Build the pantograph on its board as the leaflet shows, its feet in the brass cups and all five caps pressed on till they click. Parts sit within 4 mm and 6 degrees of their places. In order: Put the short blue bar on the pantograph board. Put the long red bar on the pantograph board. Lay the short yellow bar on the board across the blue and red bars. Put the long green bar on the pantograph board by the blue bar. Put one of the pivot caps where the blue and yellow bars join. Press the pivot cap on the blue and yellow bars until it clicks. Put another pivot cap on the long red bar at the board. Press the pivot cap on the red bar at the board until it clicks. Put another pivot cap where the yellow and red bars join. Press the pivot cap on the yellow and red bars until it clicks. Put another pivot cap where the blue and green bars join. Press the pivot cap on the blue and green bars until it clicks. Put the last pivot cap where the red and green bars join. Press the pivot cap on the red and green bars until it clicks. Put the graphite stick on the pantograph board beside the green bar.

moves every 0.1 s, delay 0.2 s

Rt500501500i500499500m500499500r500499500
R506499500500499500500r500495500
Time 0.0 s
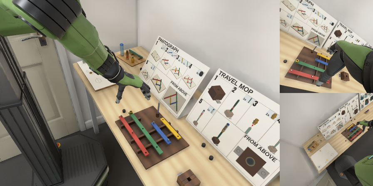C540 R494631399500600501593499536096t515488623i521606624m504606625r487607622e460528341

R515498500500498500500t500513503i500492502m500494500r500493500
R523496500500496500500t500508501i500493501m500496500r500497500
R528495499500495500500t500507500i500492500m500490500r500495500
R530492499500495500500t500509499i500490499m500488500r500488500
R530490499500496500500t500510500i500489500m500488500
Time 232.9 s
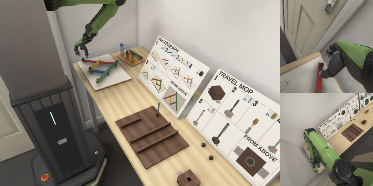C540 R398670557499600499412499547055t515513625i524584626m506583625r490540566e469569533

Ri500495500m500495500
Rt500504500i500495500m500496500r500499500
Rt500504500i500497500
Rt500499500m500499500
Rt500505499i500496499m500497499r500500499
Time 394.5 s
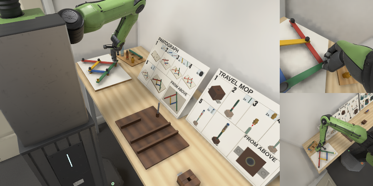C540 R456675547499600500472500596008t515535625i524559625m506559625r490543556e493566493

Rt501506498i500498499m500497499
Rt500499500i500501500m500501500
Rt500498500i500502500m500502500
Rt500497500i500503500m500503500
Rt500497500i500504500m500503500
Rt500491500i500508501m500508500r500499503
Rr500499505
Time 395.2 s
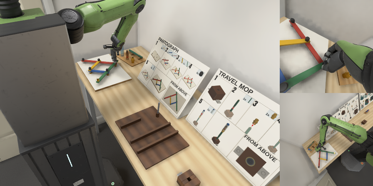C540 R456675547499600500472500596015t515532625i524562625m506562626r490543556e493566493

Ri500504500r500499505
Rr500499505
Rr500499505
Rr500499504
hold
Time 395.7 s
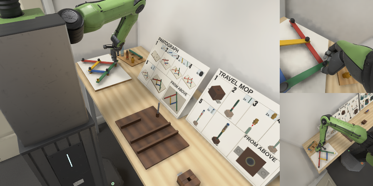C540 R456675547499600500472500596030t515524625i524569625m506569626r490541563e493566493

Rr500499501
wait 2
R499499500
R499496500e500496500
R500490500e500490500
R500483500e500483500
R500477499e502481498
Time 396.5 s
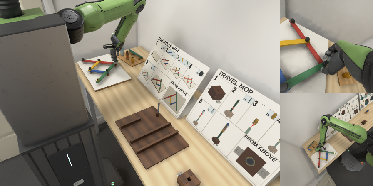C540 R456674548499600500472500596030t515524625i524569625m506569626r490540566e493565493

R500472499e504480496
R500471499e504479496
R501473499e502479498
R501473499e501478499
R501475499e500478500
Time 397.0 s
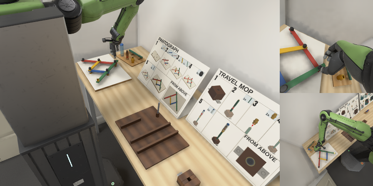C540 R456661548498600502472498596030t515524625i524569625m506569626r490540566e494553492

R501474498e500478500
R501474498e501478499
R501474498e500478500
R501474499e500478500
R501474499e500478500
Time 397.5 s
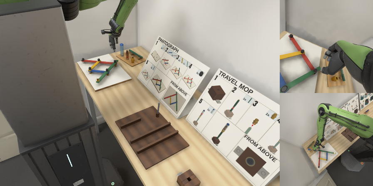C540 R456649548498600502472498596030t515524625i524569625m506569626r490540566e494541492

R501476499e499477501
R501480499e496476504
R501487499
hold
hold
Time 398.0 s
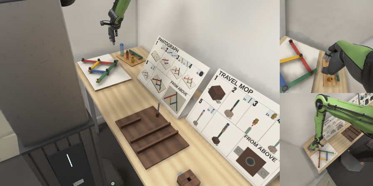C540 R456637548499600500472499596030t515524625i524569625m506569626r490540566e493529493

hold
Rt500498500i500504501m500499499
Rt500489502i498514503m499488491
Rt500477501i495526501m499476472
Rt501470498i495526498m500479460
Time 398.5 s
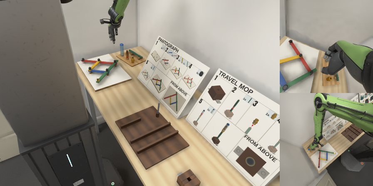C540 R456637547499600500472500596032t515523625i524572626m506568625r490540566e493529493

Rt500476497i494521496m501489463
Rt500486497m501500480
Rm501500492
Rm500500497
Rt500501501i499498501
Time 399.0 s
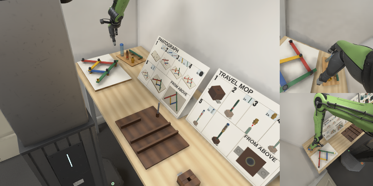C540 R456637547499600500472500596071t515489623i516605624m506544577r490540566e493529493

R500502496499498499500
R501506490498495499500t500505501
R502509486498492499500t500502501i500495502
R502509485497491498500t500503501
R501509484497490498500t500504501i500495501
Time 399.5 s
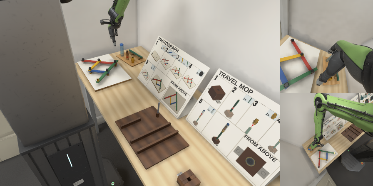C540 R457639545500600498467502594067t515492624i515603624m506544574r490540566e495531491

R501509483497489498500t500501500i500502499
R501510481497489499500t500504500i500501499
R501510480498488499500t500505500i500500499
R501510479498487499500t500509500i500495499
R500509480498487500500t500505499
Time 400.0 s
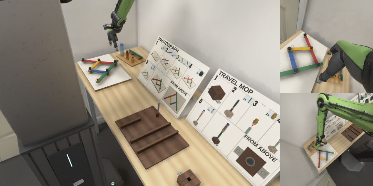C540 R457644535504600494449507586058t515496625i515594627m506544574r490540566e498534488

R499509480498486500500t500508500
R499509479499486501500t500505500i500494499
R499508478500486501500t500505500i500491499
R499508477500487501500t500505500i500496500
R499507478500487502500t500509500i500495500
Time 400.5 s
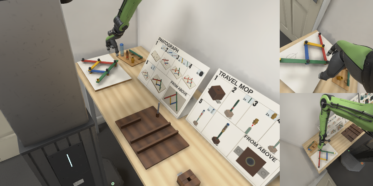C540 R457649524505600493429509570043t515507625i515586626m506544574r490540566e502538483

R499507479500487502500t500505500i500495500
R498505481501488502500t500508500
R497504482502488503500t500504500i500495500
R498503484502489503500t500504500i500495500
R499503485502490502500t500503500i500495500
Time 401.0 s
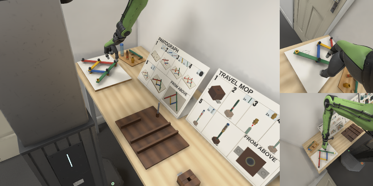C540 R456653513504600495414506551029t515517625i515578625m506544574r490540566e506542477

R499503487502491502500t500504500i500495500
R498502488502492503500t500504500i500495500
R499501492501495502500t500505500
Rt500503499i500497499
Rt500501500i499499500
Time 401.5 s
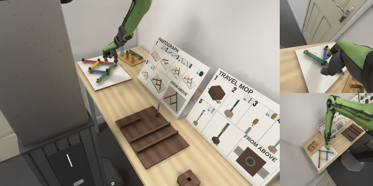C540 R455654505499600500407499536020t515522625i516570626m506544574r490540566e508545473

Rt500504499i500496499
Rt501511498i501489498m500500497r500501498
Rt500499500i500501500m500500499r500500499 B500500497
Rt499497501i499504501m500500501r500500501 B500500489
Rt499495501 B500500477
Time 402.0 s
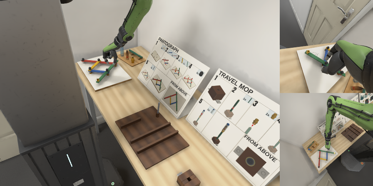C540 R455654505499600499406499535007t516531623i516562624m506544573r490541565e508545473

R500500499 B500500466
R501500499 B500500457
R501500499 B500500448
B500500440
R500500499 B500500434
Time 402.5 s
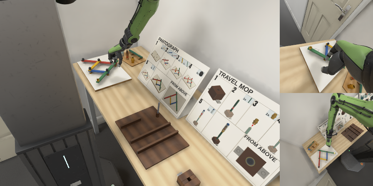C540 R467654499499600499411499546015t515526624i515568625m506544574r490540566e517545459

B500500428
B500500424
B500500421
B500500420
B500500420
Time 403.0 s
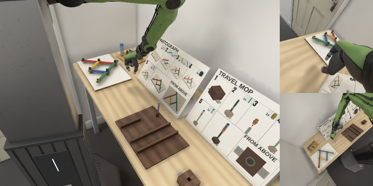C540 R493655479499600500426499567015t515526624i515568625m506544574r490540566e531545427

B500500421
B500500425
B500500429
B500500435
B500500441
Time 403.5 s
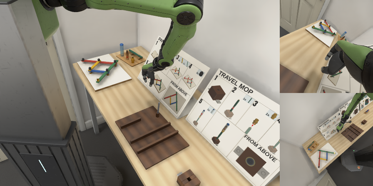C540 R513655451499600500449499586015t515526624i515568625m506544574r490540566e535545390

B500500450
B500500459
B500500469
B500500480
R499499501 B500500490
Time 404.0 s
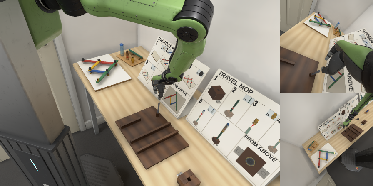C540 R522655430499600500466499594015t515526624i515568625m506544574r490540566e532545368

hold
hold
R500500501
hold
hold
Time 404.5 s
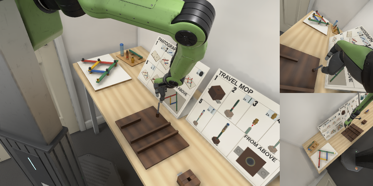C540 R523654427499600500469499595015t515526624i515568625m506544574r490540566e532545366

R500499501t500501500i500499500
R501499501t500504499i500496499r500500499
R501499502t500502500i500498500r500500499
Rt501505499i501495499m500500499
R500499501t501511497i501489497m500500497r500500497
Rt500501500i500498500m500499500r500500501
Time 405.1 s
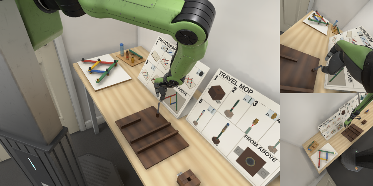C540 R523654427499600500469499595012t515528624i515566625m506544574r490540565e532544366

Rt499495502i499505502m500500501
Rm500500502
R500501500t500496501
R500505500e500505500
R500513500e500513500
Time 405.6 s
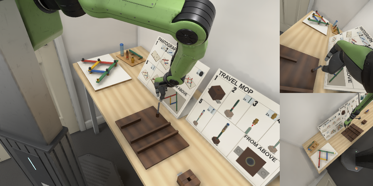C540 R524654428499600500469499595011t515528625i515565626m506543574r490540566e532544366

R500521500e499520498
R500525500e499524498
R500525501e499524498
R499521501e501521501
R499514501e501514502
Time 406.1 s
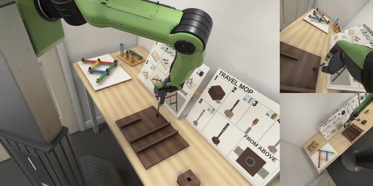C540 R524663427499600501469499595012t515527624i515566626m506543574r490540566e532555366

R500505501
hold
hold
hold
hold
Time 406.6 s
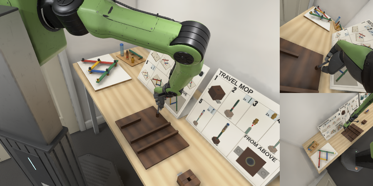C540 R524668428499600500469499595012t515527624i515566626m506543574r490540566e532558366

Rt500502500i500499500
R499500499
Rt500503499i500496499
R498500499t501507498i501492498m500500498r500500498
Rt500502499i500497499m500501500r500500499
Rt500504499i500496499m500500499r500500499
Rt499500501i500499501m500500501r500500501
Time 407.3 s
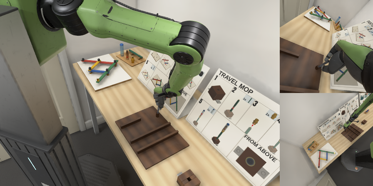C540 R523668427499600500469499595004t516533623i516560624m506543573r490540565e532558366

hold
Rt500501501i500498501
Rt500503500i500496500
Rt500504500i500495500
R500500500t500504500i501495500
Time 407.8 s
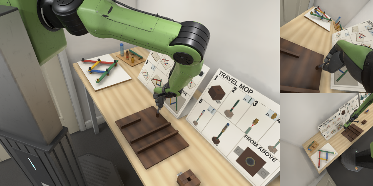C540 R523668427499600500469499595001t515535624i516557626m506544574r490540566e532558366

Rt500501500i500497499
Rt500506498i501493497m500500498r500500499
Rt501510496i502490495m500500497r500500497
Rt501511496i502490496m500500497
Rt502511496i502490496m500500497r500500497
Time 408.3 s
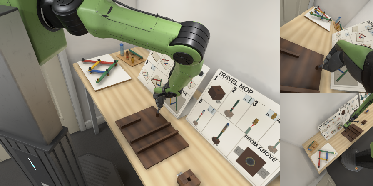C540 R523668427499600500469499595000t515536624i516554625m506544572r490540565e532558366

Rt501507498i501493498m500500497r500500497
Rt500504499i500496499m500500497
Rm500500497r500500497
Rt501504499r500501498
hold
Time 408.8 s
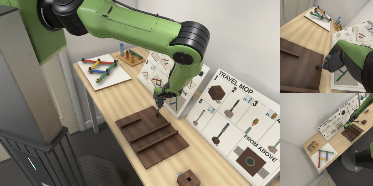C540 R523668427499600500469499595000t515536624i516555625m506544568r490540560e532558366

hold
hold
hold
Rt500504499i501496499
Rt500501500i500499500
Rt500499500i500501500
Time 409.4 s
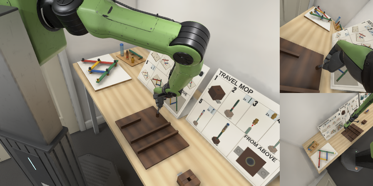C540 R523668427499600500469499595000t516536624i516555625m506544567r490541559e532558366

Rt500498500i500502500
Rt500497500i499503500
Rt500496500i499504500
Ri499506500m500500502r500499503
Rm500500505r500499505
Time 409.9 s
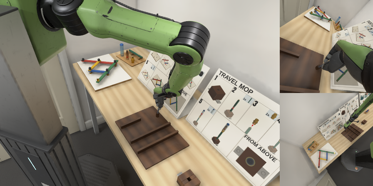C540 R523668427499600500469499595003t515533624i516557626m506544567r490541559e532558366

Rm500500505r500499505
Ri500502500m500499504r500500504
Rm500500502
Rm500500502
hold
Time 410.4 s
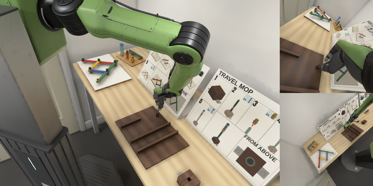C540 R523668427499600500469499595008t515531624i515563626m506543573r490540565e532558366

hold
hold
R501500500
hold
R502499501
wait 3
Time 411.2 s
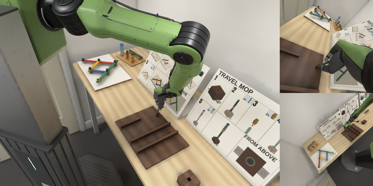C540 R524668427499600500469499595008t515530624i515563626m507543574r490540566e532558366

Rt500504500i501494500
hold
Rt499504500i500494500
Rt499504500i500494500
Rt500504500i501494500
Rt501501500
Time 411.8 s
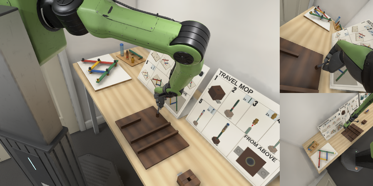C540 R524668427499600500469499595001t515535624i516557626m506543574r490540566e532558366

Rt501504498i501494497
Rt501509497i501490496m500500497r500500497
Rt501513496i501489495
Ri502490496m500500497r500500497
Ri502489496m500500497r500500497
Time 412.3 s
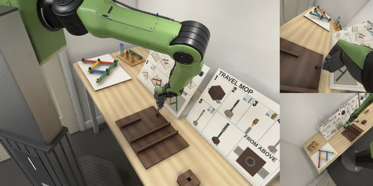C540 R524668427499600500469499595000t515535624i516554626m507543572r490540564e532558366

Rm500500497
Rm500500497r500500497
hold
Rm500500497r500501497
hold
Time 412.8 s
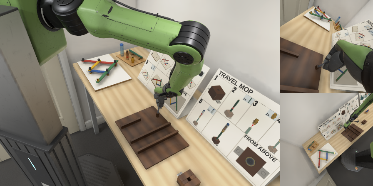C540 R524668427499600500469499595000t514536624i516554626m507544567r490540559e532558366

Rm500500497r500501498
hold
Rm500501498r500501499
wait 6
R500498499t503511496r500501500
R500494499e500494500
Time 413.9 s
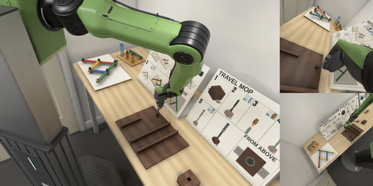C540 R524668427499600500469499595000t514536624i516554626m507545563r490542556e532558366

R500491500e500491500
R500492500
hold
hold
hold
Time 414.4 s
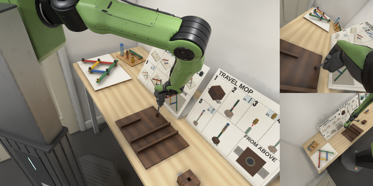C540 R524665427499600500469499595000t515536624i516554626m507545563r490543556e532555366

hold
hold
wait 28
R500498500
R500491500e500491500
R500483500e500483500
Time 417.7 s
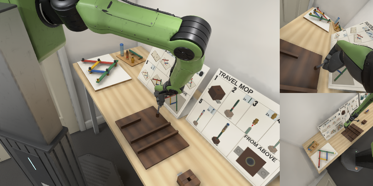C540 R524665427499600500469499595000t515536624i516554626m507545563r490543556e532555366

R499479500e500479500
R499482500e500482500
R499490500
hold
hold
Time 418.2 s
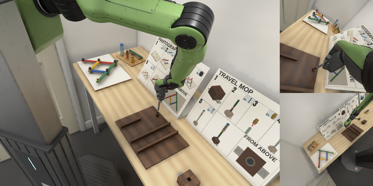C540 R524656427499600500469499595000t515537624i516554626m507545563r490543556e532546366

hold
R500500500
hold
R496499501
R491499504
R487498506501500499500
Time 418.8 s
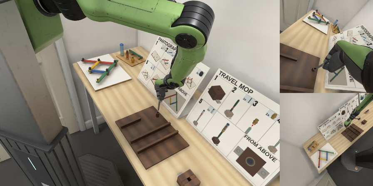C540 R524656427499600500469499595000t515537624i516554626m507545563r490543556e532547366

R485496507
R483495506502500499500
R481495507502500499500
R480494507502500499500
R480493507501500499500
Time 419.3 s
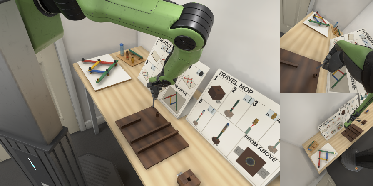C540 R515655431501600503469498595000t515537624i516554626m507545563r490543556e531548364

R482493507501500499500
R483493506502500499500
R484493505
R484493504501500499500
R486493504501499499500
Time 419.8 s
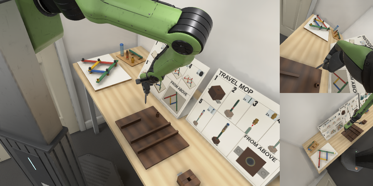C540 R506651434502600505469496595000t515537624i516554626m507545563r490543556e530549362

R488493504501499499500
R492495503
hold
hold
hold
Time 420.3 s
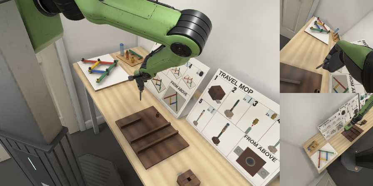C540 R501648436504600506468495595000t515537624i516554626m507545563r490543556e530550362

hold
B500500501
B500500506
B500500516
B500500528
B500500539
B500500548
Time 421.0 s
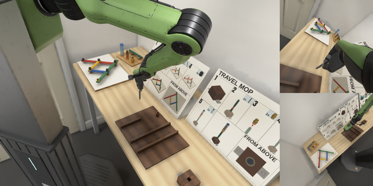C540 R499648439504600507464495593000t515537624i516554626m507545563r490543556e531550367

R499499501 B500500556
R499499501 B500500563
B500500570
B500500574
B500500577
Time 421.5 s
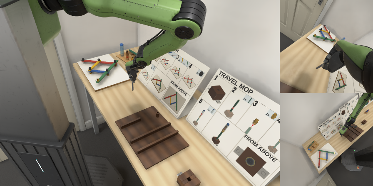C540 R487648458502600507444495583000t515537624i516554626m507545563r490543556e534550395

B500500580
B500500581
B500500580
B500500577
B500500574
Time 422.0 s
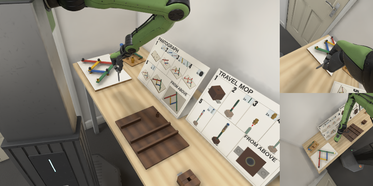C540 R464648479500600507423495563000t515537624i516554626m507545563r490543556e528550432

B500500570
B500500563
B500500555
B500500546
B500500537
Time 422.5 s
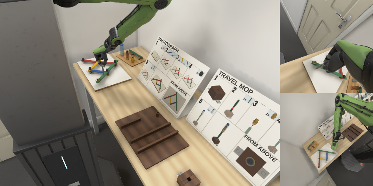C540 R442648491498600507409495542000t515537624i516554626m507545563r490543556e515550460

B500500526
B500500516
R501500500
hold
hold
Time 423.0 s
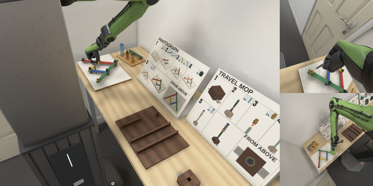C540 R433648493498600507406495534000t515537624i516554626m507545563r490543556e509550470

hold
hold
R501502498
R503503496
R504504496
R504504497
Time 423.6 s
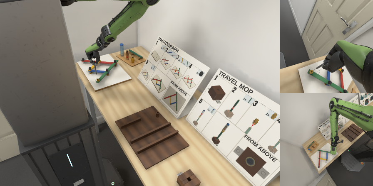C540 R434649493497600507406495534000t515537624i516554626m507545563r490543556e510551468

hold
hold
R500500500
hold
hold
